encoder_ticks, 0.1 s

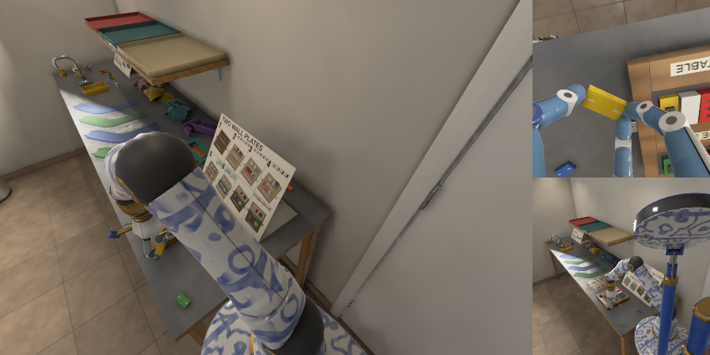R joints -19 34 -5 103 3 42 52, 514 117 72, 2 -1 -100, 77 -64 2, 32, tips 0 -50 147, 9 7 148, -8 7 147. Torso joints 476. Base. Head -39 45. Camera 4 100 743, 55 -44 -70, -63 -78 0
1832,2435,1987,3221,2084,2529,2639,32,0,-50,147,9,7,148,-8,7,147,476,0,0,2048,1607,2558

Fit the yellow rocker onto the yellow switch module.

1822,2440,1957,3198,2100,2547,2716,29,0,-46,147,10,6,147,-9,5,147,476,0,0,2048,1607,2558
